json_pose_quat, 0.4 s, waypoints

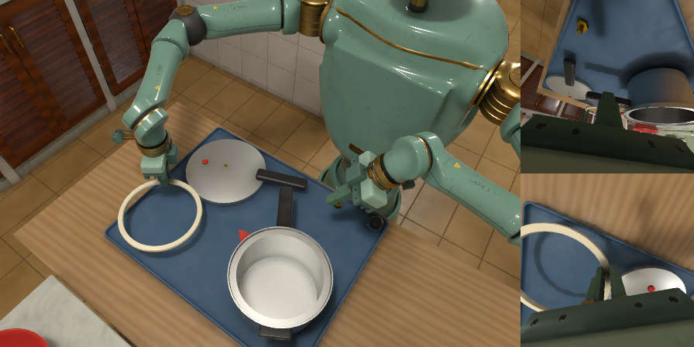R 568 -310 78, 0 0 -100, -77 -64 0, 11. L 399 57 146, 33 -50 -80, 83 55 0, 0. Base. Camera 847 217 846, -46 -37 -80, -64 77 0
{"right": {"position": [0.568, -0.310, 0.078], "rotation": [0.001, -0.905, 0.426, -0.001], "gripper": 0.011}, "left": {"position": [0.399, 0.057, 0.146], "rotation": [0.280, 0.447, 0.836, -0.150], "gripper": 0.000}, "base": [0.000, 0.000, 0.000]}

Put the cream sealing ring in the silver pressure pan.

{"right": {"position": [0.558, -0.198, 0.175], "rotation": [-0.001, -0.911, 0.412, -0.003], "gripper": 0.000}}
